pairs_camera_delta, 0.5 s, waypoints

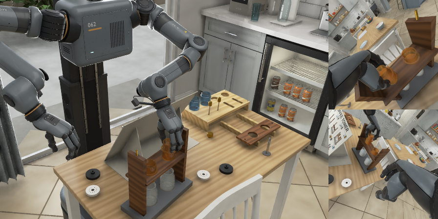R -317 125 1037, -4 86 51, 98 12 -13, 41, tips 17 18 124, 26 75 125, 6 76 125, -15 76 121. L 15 125 1194, -1 85 52, -61 -42 67, 40, tips 17 -22 123, 26 -79 124, 6 -79 125, -14 -43 56. Base. Camera 937, 3 -86 -51

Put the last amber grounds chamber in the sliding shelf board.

R: position x=+0 y=+0 z=+0 grip=+1 thumb thumb_x=+0 thumb_y=+0 thumb_z=+0 index index_x=+0 index_y=+0 index_z=+0 ring ring_x=+0 ring_y=+0 ring_z=+0 | L: position x=+0 y=+12 z=+7 rotation rx=+0.0 ry=-0.1 rz=+0.1 grip=-15 thumb thumb_x=+1 thumb_y=-11 thumb_z=-2 index index_x=-1 index_y=+5 index_z=-1 middle middle_x=+0 middle_y=+6 middle_z=-1 ring ring_x=+0 ring_y=+0 ring_z=+0 | base forward=+0 left=+0 turn_left=+0.0
